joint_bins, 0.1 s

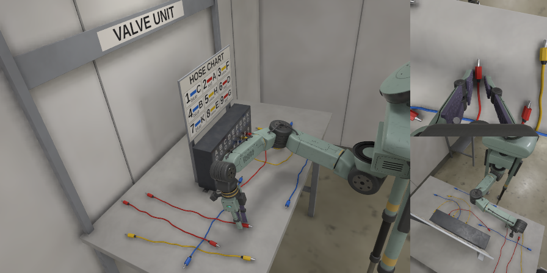R joints 14 101 -83 94 113 -99 -106, 617 288 26, -19 -3 -98, -15 99 0, 24. Torso joints 589. Base. Camera 267 990 934, 46 -70 -54, -87 -48 -11

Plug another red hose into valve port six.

128 128 128 128 128 128 128 51 128 128 128 128
